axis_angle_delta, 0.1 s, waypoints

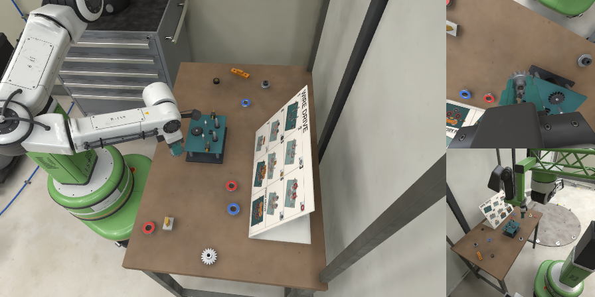R 544 -182 153, 0 0 -100, -52 85 0, 19. Base. Camera 780 -702 935, -9 55 -83, 100 7 -6

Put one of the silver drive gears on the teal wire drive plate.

position: 1.5 2.9 0.6; rotation: 0.00 0.00 1.00 37.4; gripper: 0.0
base: 0.0 0.0 0.0
